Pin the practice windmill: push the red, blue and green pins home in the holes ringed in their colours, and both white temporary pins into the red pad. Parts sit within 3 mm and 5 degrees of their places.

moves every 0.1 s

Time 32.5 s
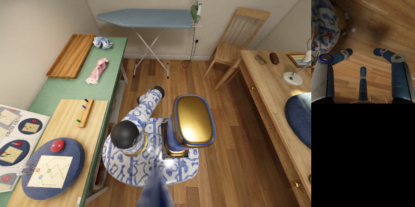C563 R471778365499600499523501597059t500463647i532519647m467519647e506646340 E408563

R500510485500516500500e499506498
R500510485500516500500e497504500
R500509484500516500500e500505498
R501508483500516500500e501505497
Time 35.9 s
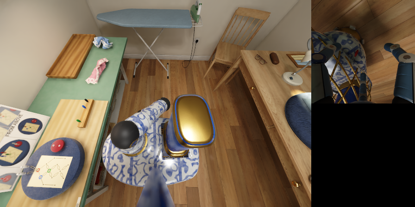C563 R472789336499600500589501545110t500435647i554531647m447531647e516659327 E408563

R502500498500499500500t500506500i491495500m510494500
R502500497500499500500t500508500i491495500m510494500
R502499496500499500500t500508500i490494500m510494498
R502499496500498500500t500509500i490494496m510494494
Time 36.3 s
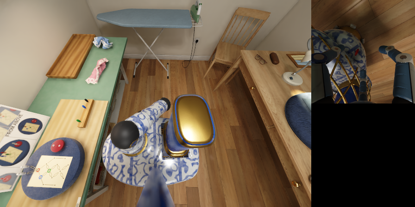C563 R473789334499600500589501546085t500444647i543525647m459523646e517659326 E408563

R502500496t500508500i490494492m510494490
R501501495500498500500t500508500i490494488m511494489
R501500494t500510495i490494490m510494492
R501500495500498500500t500512491i490495494m509495496
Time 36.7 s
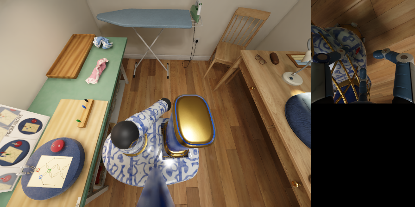C563 R473789332498600500587501549056t500455646i529516635m473515634e518659326 E408563

R502500495t500512488i492496497m502499498
R502500495500498500500t500512491i497499499m503498499
R502500495500498500500t500509495i498498500
R502500495500498500500t500507498i499499500
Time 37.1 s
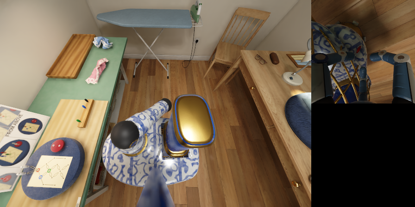C563 R474789330498600501586501551037t500471633i522513633m478513632e518659325 E408563

R502499495t500501501i499499499m501500500
R502499495500498500500t500496502i495497497m505498498
R502500495t500494501i499500500m501500500
R502500495500498500500t500502499i501500501m499500501
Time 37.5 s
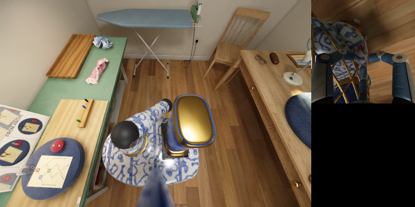C563 R475789328498600501585501553034t500470635i519511631m481511631e519659324 E408563

R502500495t500506498i502501501m498501501
R502500496500499499500
R501500497500499499500
R501500497500499500500
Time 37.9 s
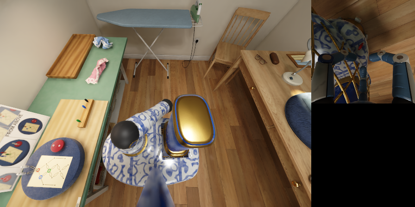C563 R476789326499600501584500555033t500475633i521512632m479512633e520659324 E408563

R501500497500499500500
R501500498500499500500
R501500498
R501499498500499500500
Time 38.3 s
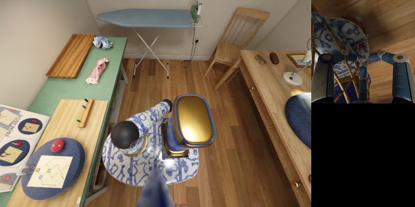C563 R476789325499600501583501556033t500475633i521512632m479512633e520659323 E408563

hold
hold
R500500500
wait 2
R500502500
R500509500e499509501
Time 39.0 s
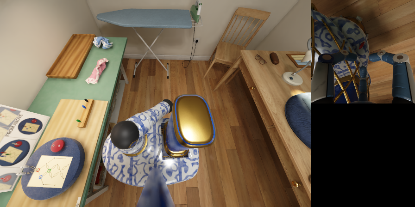C563 R476789325499600501582501557033t500475633i521512632m479512633e520659323 E408563

R500517500e500517501
R500522500e500522500
R500524500e498524499
R499523500e498522499
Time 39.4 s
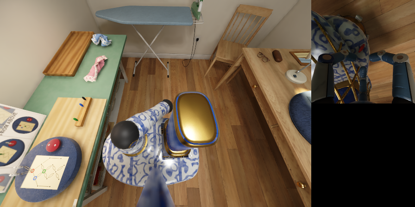C563 R476790325499600501582500557033t500475633i521512632m479512633e520659323 E408563

R500519500e500519500
R500511500e503514501
R500504500e503506501
Re501501501
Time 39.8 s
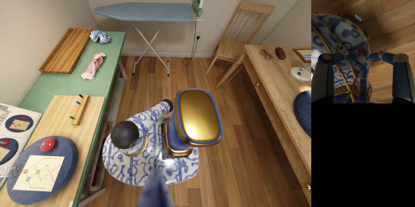C563 R476788325499600501582501557033t500475633i521512632m479512633e521658323 E408563

hold
hold
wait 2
R500499500e502501500
Re504502501
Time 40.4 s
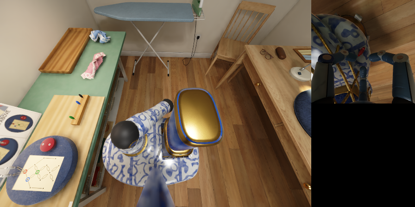C563 R476787325499600501582500557033t500475633i521512632m479512633e521657323 E408563

Re506503503
Re507504503
Re507505503
Re507505503
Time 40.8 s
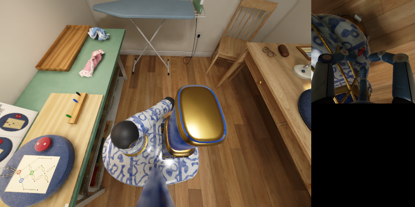C563 R476780325499600501582500557033t500475633i521512632m479512633e524652324 E408563

Re506505503
R500500500e505505503
R500501500e504504502
R500501500e502503501
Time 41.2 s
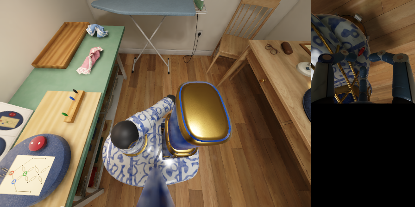C563 R476774325499600501582500557033t500475633i521512632m479512633e526648325 E408563

Re501502500
hold
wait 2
Rt500496504i504503504m496502504
Rt500481512i518510513m483510513
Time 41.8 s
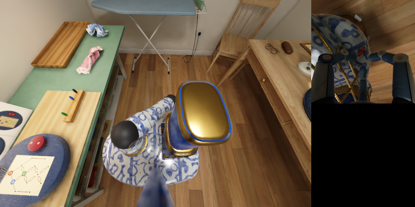C563 R476773325499600501582501557034t500475634i522513633m478513634e526648325 E408563

Rt500459516i536521516m465520516
Rt500455509i541524509m459524509
Rt500466501i528516501m472516501
Rt500481497i517510497m483510497
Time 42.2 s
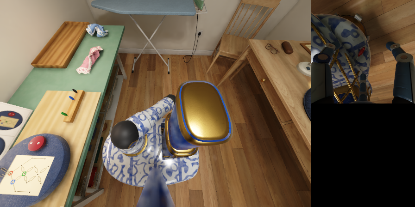C563 R476773325499600501582501557130t500426648i563537648m437536649e526648325 E408563

hold
Ri504502499
Rt500503500i499499500m501499500
Rt500512500i493496500m507496500
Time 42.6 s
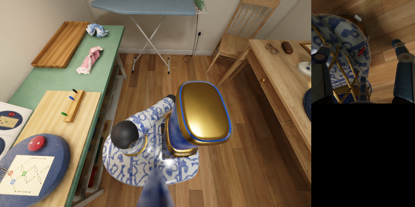C563 R476773325499600501582501557142t500421647i569540647m431540647e526648325 E408563

Rt500514500i490494500m510494500
Rt500510500i491495500m509495500
Rt500506500i491495500m509495500
Rt500504500i491495500m509495500
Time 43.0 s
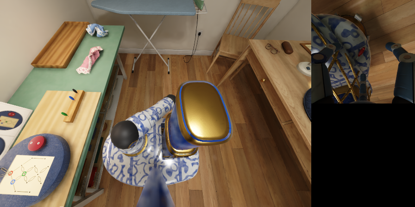C563 R476773325499600501582501557115t500435647i557533647m444533647e526648325 E408563

Rt500504500i491495500m509495500
Rt500505500i491495500m509495500
Rt500507500i491495500m509495500
Rt500508500i490494500m509494500
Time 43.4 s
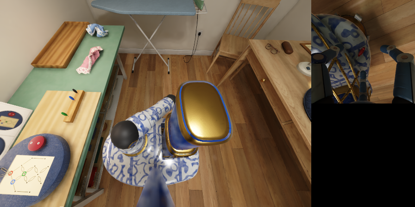C563 R476774325499600501582501557093t500442647i546527647m455526647e526648325 E408563

Rt500508500i490494500m510494500
Rt500508500i490494500m510494500
Rt500508500i490494500m511494500
Rt500508500i489494500m511494500
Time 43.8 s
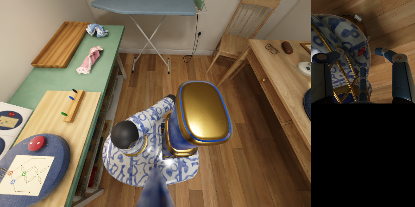C563 R476774325499600501582501557067t500452647i534519647m467519647e526648325 E408563

Rt500511500i489494500m511494500
Rt500512500i495497500m505497500
Rt500512500i496497500m504498500
Rt500503499i497498499m503498499
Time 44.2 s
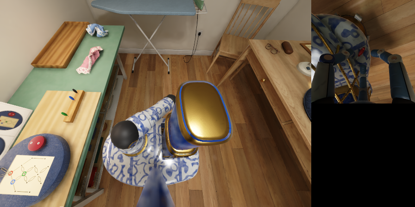C563 R476774325499600501582501557046t500466647i526515647m475515647e526648325 E408563

Rt500505498i490494497m509495497
Rt500504500i499500500m501500500
hold
Rt500503501
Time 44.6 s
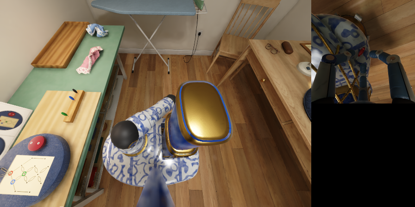C563 R476774325499600501582501557039t500470647i523513647m477514647e526648325 E408563

hold
Rm499500500
hold
hold
R501501499
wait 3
R500501500
